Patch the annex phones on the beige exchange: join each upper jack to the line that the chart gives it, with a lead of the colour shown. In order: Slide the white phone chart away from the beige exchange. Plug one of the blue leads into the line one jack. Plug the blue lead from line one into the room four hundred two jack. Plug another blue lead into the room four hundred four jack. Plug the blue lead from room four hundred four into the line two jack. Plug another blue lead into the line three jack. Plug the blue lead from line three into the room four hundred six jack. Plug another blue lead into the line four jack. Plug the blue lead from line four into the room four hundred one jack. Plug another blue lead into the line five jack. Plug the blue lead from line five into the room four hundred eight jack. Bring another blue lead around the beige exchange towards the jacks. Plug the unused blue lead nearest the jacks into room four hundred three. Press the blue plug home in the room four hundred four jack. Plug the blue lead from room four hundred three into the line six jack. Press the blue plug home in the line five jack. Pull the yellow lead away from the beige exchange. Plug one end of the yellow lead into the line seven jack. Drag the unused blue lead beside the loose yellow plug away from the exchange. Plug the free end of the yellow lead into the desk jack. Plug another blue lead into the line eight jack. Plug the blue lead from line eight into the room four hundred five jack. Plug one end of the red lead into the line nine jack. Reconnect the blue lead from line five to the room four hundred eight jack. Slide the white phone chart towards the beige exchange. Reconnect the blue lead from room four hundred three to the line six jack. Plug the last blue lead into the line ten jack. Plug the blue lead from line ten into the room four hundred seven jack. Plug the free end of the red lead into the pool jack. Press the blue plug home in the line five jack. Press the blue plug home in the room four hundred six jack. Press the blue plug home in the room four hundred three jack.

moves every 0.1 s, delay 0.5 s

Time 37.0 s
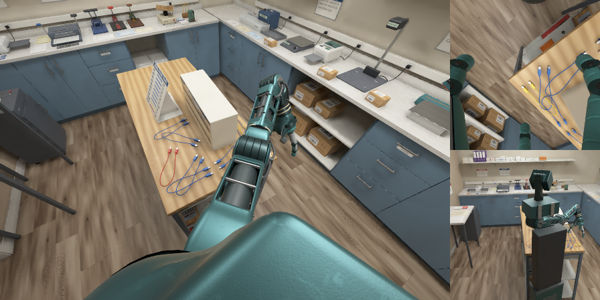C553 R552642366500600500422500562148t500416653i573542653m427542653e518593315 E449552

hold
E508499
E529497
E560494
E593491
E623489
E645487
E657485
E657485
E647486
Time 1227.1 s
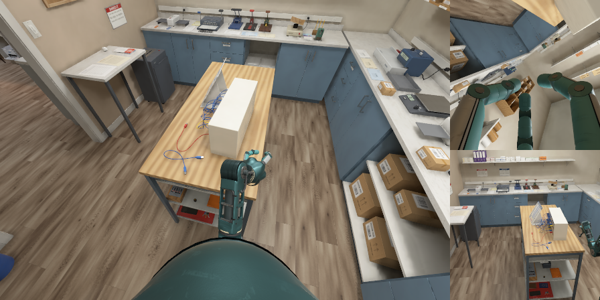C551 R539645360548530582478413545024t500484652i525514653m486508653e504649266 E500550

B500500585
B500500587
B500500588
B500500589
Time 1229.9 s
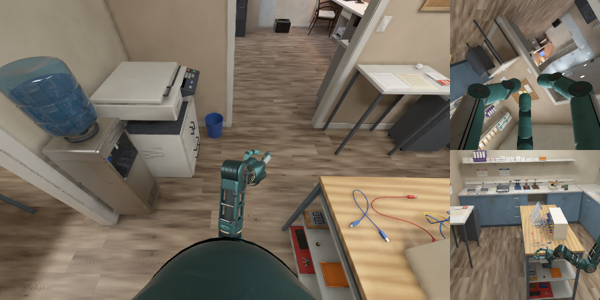C551 R540645360548530582478413545024t500484652i525514653m486508653e504649266 E500550

B543500500
B549500500
B554500500
B560500500
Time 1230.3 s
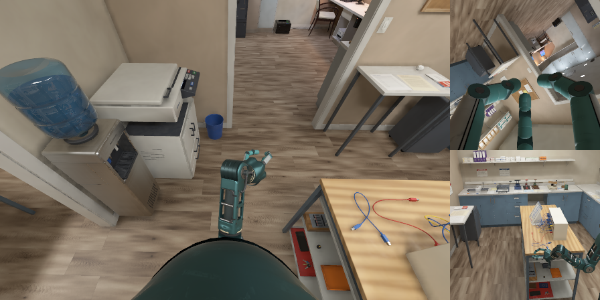C551 R540645360549530582478413544024t500484652i525514653m486508653e504649267 E500550

B564500500
B568500501
B571500501
B574500501
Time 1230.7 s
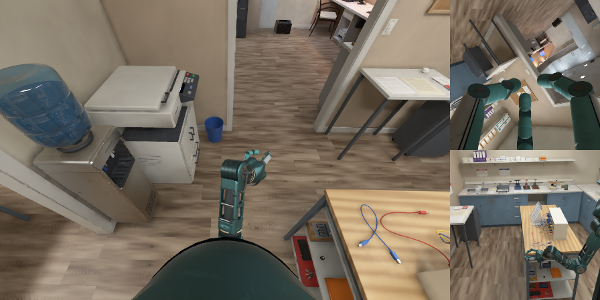C551 R540645360549530582478413545024t500484652i525514653m486508653e504649266 E500550

B576500500
B576500500
B576500500
B575500501
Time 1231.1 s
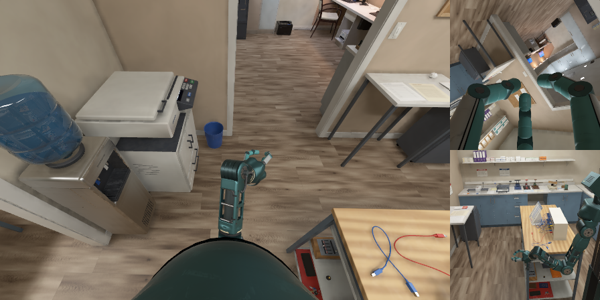C551 R540645360549530582478413545024t500484652i525514653m486508653e504649266 E500550

B574500501
B572500500
B569500500
B565500500
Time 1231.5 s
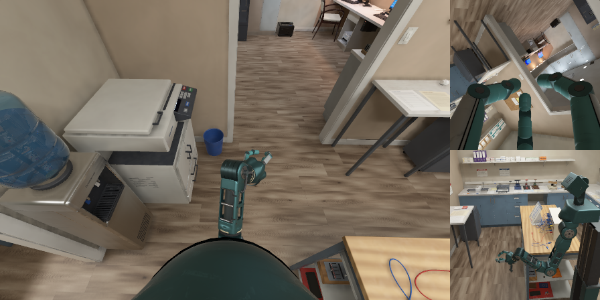C551 R540645360549530582478413545024t500484652i525514653m486508653e504649266 E500550

B560500501
B555500500
B550500500
B543500500
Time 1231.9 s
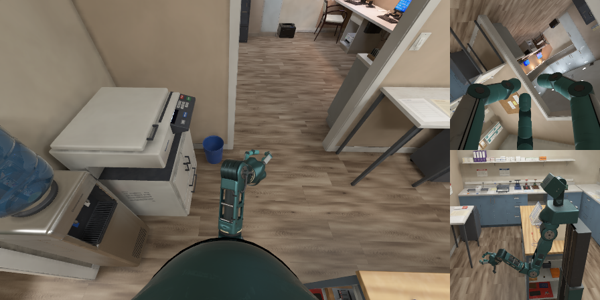C551 R540645360549530582478413545024t500484652i525514653m486508653e504649265 E500550

B536500501
B530500500
B523500500
B515500500
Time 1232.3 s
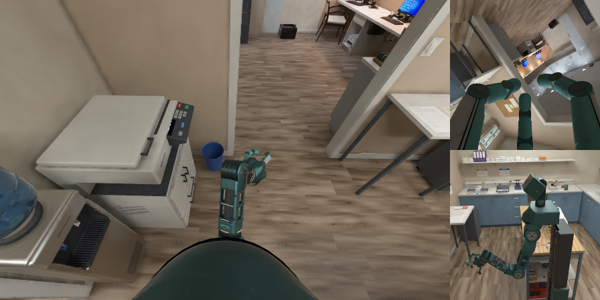C551 R540645360549530582478413545024t500484652i525514653m486508653e504649265 E500550

B507500500
B504500498
B506500493
B511500485
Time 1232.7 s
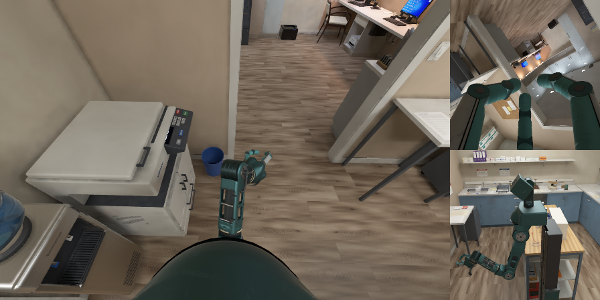C551 R540645360549530582478413545024t500484652i525514653m486508653e504649265 E500550

B517500477
R501502504 B524500470
B530499464
B535499457
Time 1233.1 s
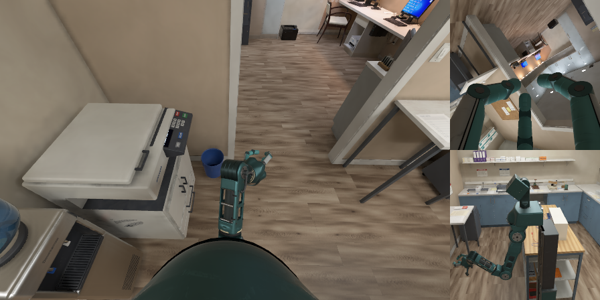C551 R540645360549530582478413545024t500484652i525514653m486508653e504649265 E500550

R502501501 B539498451
B544498445
B549497439
B554497435
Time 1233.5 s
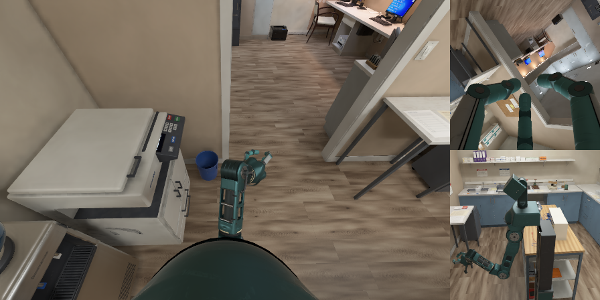C551 R540645360549530582478413544024t500484652i525514653m486508653e504649266 E500550

R501501502 B558496430
B561496427
B563496423
B566495420
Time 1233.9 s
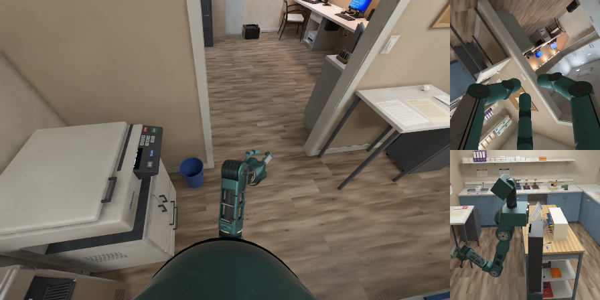C551 R540645360549530582478413545024t500484652i525514653m486508653e504649266 E500550

B568495415
B570494414
B571494414
B573494413
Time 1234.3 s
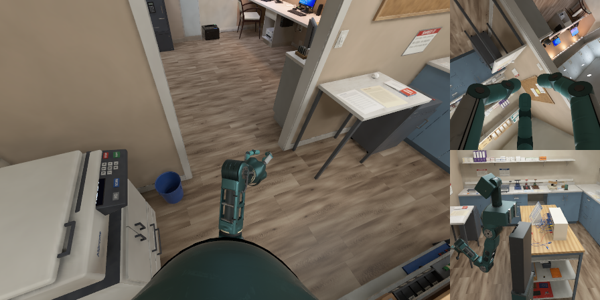C551 R541645360549530582478413545024t500484652i525514653m486508653e505649266 E500550

B573494413
B572494412
R502500499 B571494413
B570494415
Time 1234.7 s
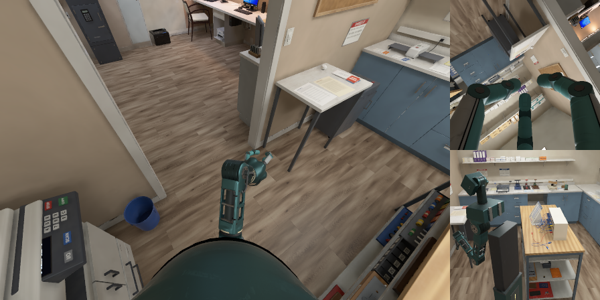C551 R541645360549530582478413545024t500484652i525514653m486508653e505649266 E500550

B569494417
B567494420
B564495424
B561495428
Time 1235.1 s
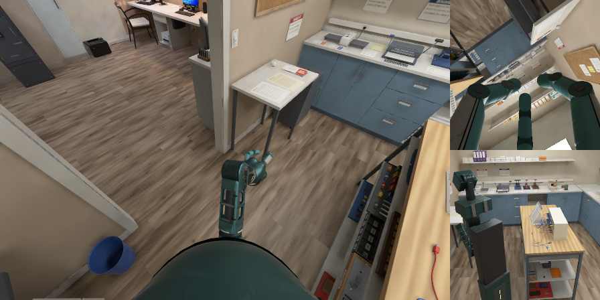C551 R541645360549530582478413545024t500484652i525514653m486508653e505649265 E500550

B557496431
B553496436
R500499499 B549496441
B545497446
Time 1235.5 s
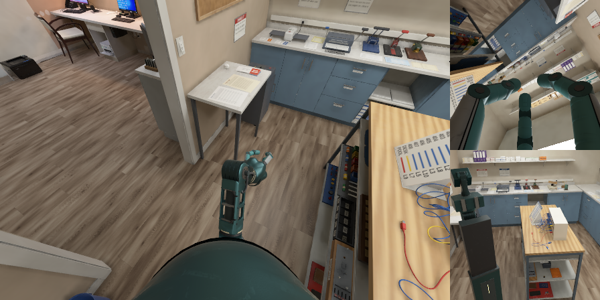C551 R541645360549530582478413545024t500484652i525514653m486508653e505649265 E500550

B540497453
B535498460
B530498467
R500499498 B524498474
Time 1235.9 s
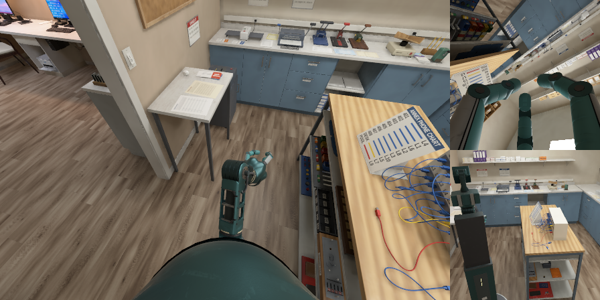C551 R541645359549530582478413545024t500484652i525514653m486508653e504649265 E500550

R499499498 B518499480
B512499488
B507499494
R499499498 B504499497
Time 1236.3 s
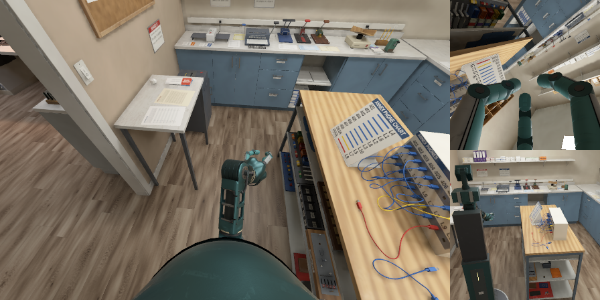C551 R540645359549530582478413545024t500484652i525514653m486508653e504649265 E500550

B508499498
B518499498
B529499501
B538499506
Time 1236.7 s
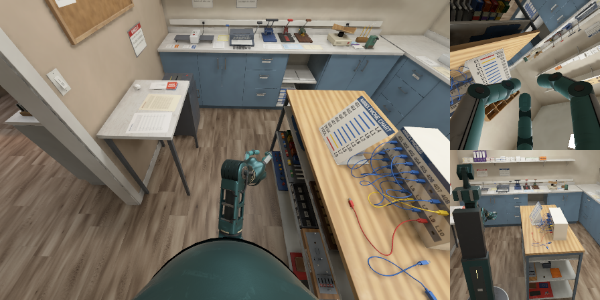C551 R540645360548530582478413545024t500484652i525514653m486508653e504649265 E500550

B546500508
B554500509
B561501508
B566501507
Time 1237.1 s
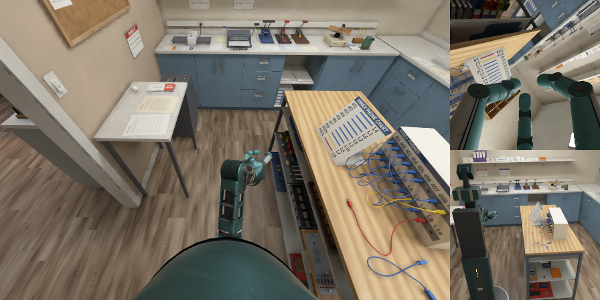C551 R540645360549530582478413544024t500484652i525514653m486508653e504649268 E500550

B569501506
B571501505
R500501502 B573502505
B572502504
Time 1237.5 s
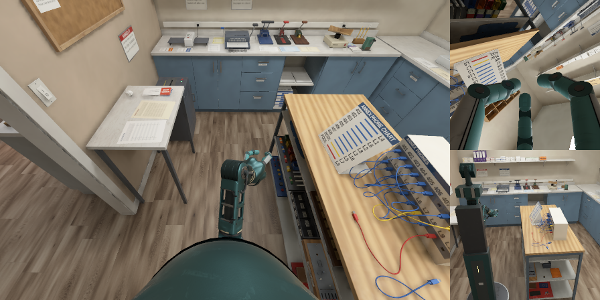C551 R540645360548530582478413545024t500484652i525514653m486508653e504649265 E500550

B570502502
B566502499
B561501499
B554501497
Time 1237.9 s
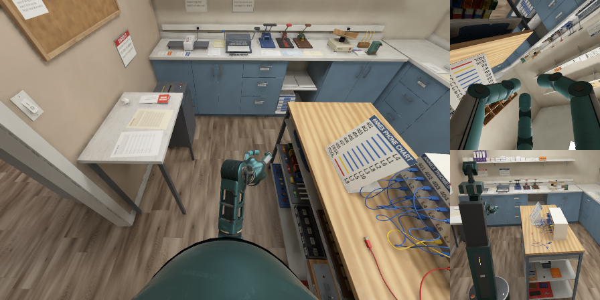C551 R540645360549530582478413545024t500484652i525514653m486508653e504649266 E500550

B547501498
B538501498
B529501498
B519501498
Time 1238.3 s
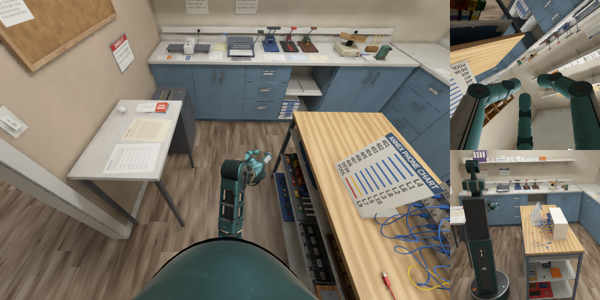C551 R540645360549530582478413545024t500484652i525514653m486508653e504649265 E500550

B509501498
hold
hold
hold
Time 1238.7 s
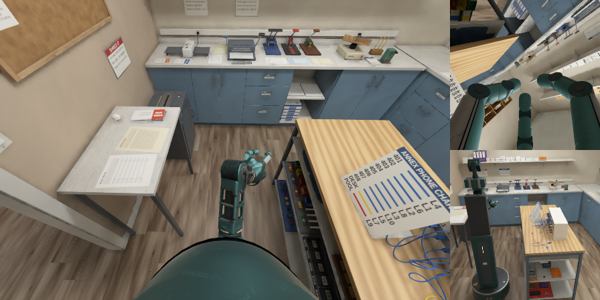C551 R540646359549530582478413545024t500484652i525514653m486508653e504649265 E500550

hold
hold
hold
hold
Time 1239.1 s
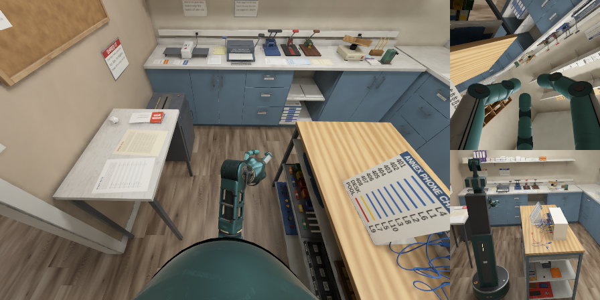C551 R540645360549530582478413545024t500484652i525514653m486508653e504649265 E500550

hold
B500500500
E489500
E468500
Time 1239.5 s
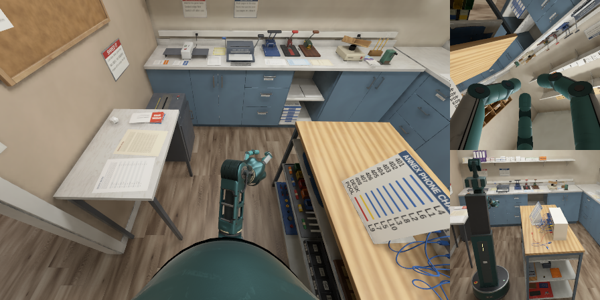C551 R540645360549530582478413545024t500484652i525514653m486508653e504649266 E500550

E437500
E405500
E376500
E354500
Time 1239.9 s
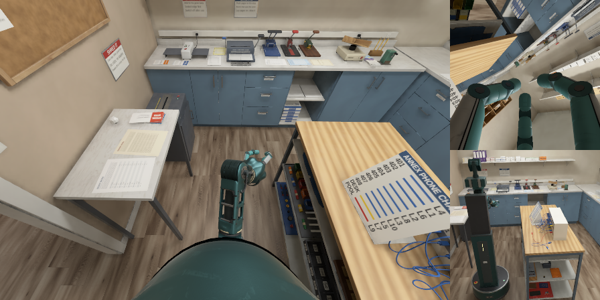C551 R540645360549530582478413545024t500484652i525514653m486508653e504649266 E500550

E340500
E335500
E340500
E355500
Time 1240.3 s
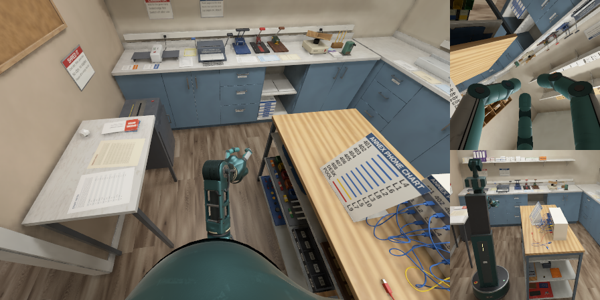C551 R513645365531530590470413539024t500484652i525514653m486508653e497649265 E488550

E377500
E407500
E442500
hold
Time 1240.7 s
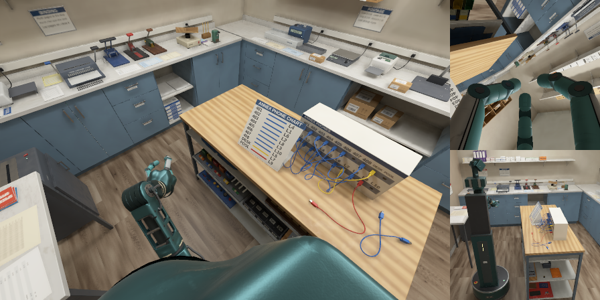C551 R430645344471530591452413514024t500484652i525514653m486508653e476649255 E452550

hold
hold
hold
hold
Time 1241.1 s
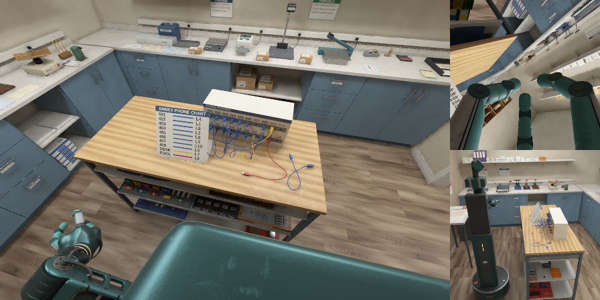C551 R380645288428530562452413486024t500484652i525514653m486508653e467649237 E420550

hold
hold
B500500497
B502500492
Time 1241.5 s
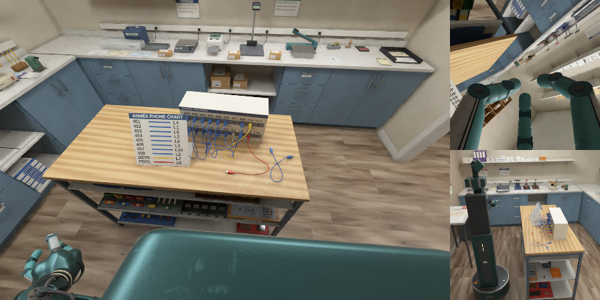C551 R375645276422530554454413482024t500484652i525514653m486508653e466649233 E414550

B503500484
B504500477
B505500469
R500500501 B507500463
B509500456
R500500501 B510500450
B511499443
